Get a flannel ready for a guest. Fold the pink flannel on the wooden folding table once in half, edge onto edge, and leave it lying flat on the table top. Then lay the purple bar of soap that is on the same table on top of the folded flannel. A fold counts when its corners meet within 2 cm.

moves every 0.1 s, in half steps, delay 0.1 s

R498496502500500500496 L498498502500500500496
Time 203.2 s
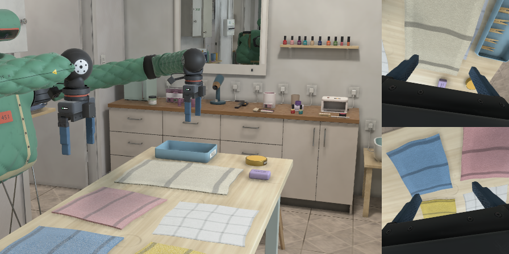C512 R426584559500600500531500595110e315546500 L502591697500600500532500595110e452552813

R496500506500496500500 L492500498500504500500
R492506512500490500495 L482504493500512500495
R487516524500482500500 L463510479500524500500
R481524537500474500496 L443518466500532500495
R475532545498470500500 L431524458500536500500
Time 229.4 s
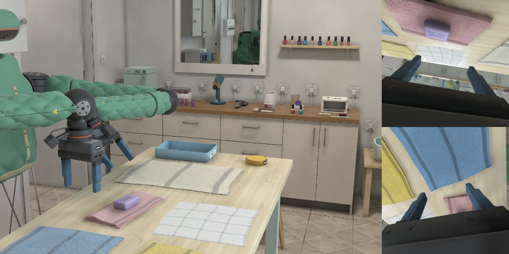C512 R429608549500600500412500547085e313555499 L445612620562571467547500588101e470581748

hold
hold
hold
hold
hold
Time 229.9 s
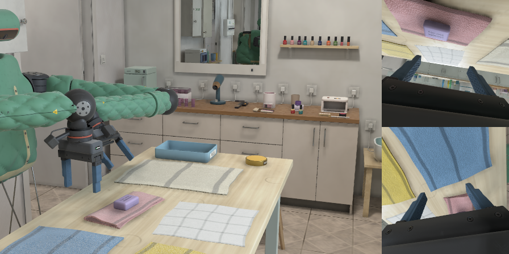C512 R429608549500600500411500547085e313555499 L445612620562571467547500588101e470581748

hold
hold
hold
hold
hold
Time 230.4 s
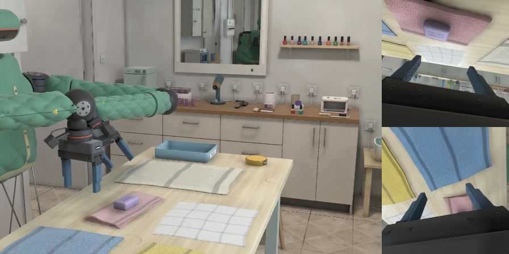C512 R429608549500600500411500547085e313555499 L445612620562571467547500588101e470581748

done
